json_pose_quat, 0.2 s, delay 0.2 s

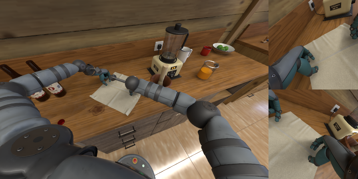R 457 205 29, -2 12 -99, 99 12 0, 27, tips 15 25 124, 24 67 125, 6 68 125, -10 40 66, -22 39 60. L 460 405 29, 0 -19 -98, -100 0 0, 15, tips 15 -26 124, 15 -68 125, 7 -43 74, -10 -40 66, -22 -40 59. Camera 125 37 488, 59 28 -76, 43 -90 0
{"right": {"position": [0.457, 0.205, 0.029], "rotation": [0.046, -0.663, -0.746, -0.038], "gripper": 0.027, "thumb": [0.015, 0.025, 0.124], "index": [0.024, 0.067, 0.125], "middle": [0.006, 0.068, 0.125], "ring": [-0.010, 0.040, 0.066], "little": [-0.022, 0.039, 0.060]}, "left": {"position": [0.460, 0.405, 0.029], "rotation": [0.067, 0.704, -0.704, 0.065], "gripper": 0.015, "thumb": [0.015, -0.026, 0.124], "index": [0.015, -0.068, 0.125], "middle": [0.007, -0.043, 0.074], "ring": [-0.010, -0.040, 0.066], "little": [-0.022, -0.040, 0.059]}}

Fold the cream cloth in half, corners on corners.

{"right": {"position": [0.456, 0.209, 0.015], "rotation": [0.038, -0.667, -0.743, -0.035], "gripper": 0.028, "index": [0.024, 0.068, 0.126], "little": [-0.021, 0.039, 0.059]}, "left": {"position": [0.459, 0.403, 0.015], "rotation": [0.063, 0.704, -0.705, 0.062], "index": [0.015, -0.069, 0.125], "middle": [0.006, -0.043, 0.073], "little": [-0.021, -0.040, 0.058]}}
